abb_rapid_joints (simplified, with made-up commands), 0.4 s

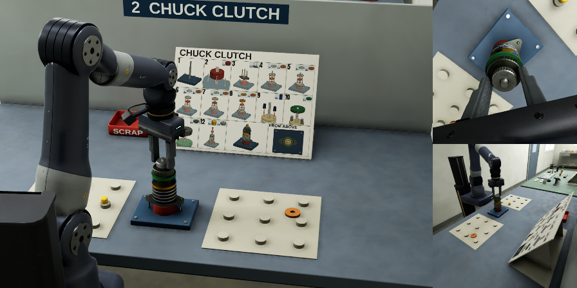R joints 25 20 94 0 66 -168, 419 -164 156, 0 0 -100, 60 80 0, 41. Torso joints 491. Base. Camera -1091 -384 1012, 88 5 -47, 6 -100 0
MoveAbsJ [24.5,20.4,93.7,0.0,65.8,-167.7], v10, fine, tool0;
g_MoveTo 40.8;
Set_torso [490.7];
Set_base [0.0,0.0,0.0];

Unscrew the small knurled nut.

MoveAbsJ [24.6,20.4,93.7,-0.1,65.8,-157.2], v10, fine, tool0;
Set_base [0.0,-0.1,0.0];
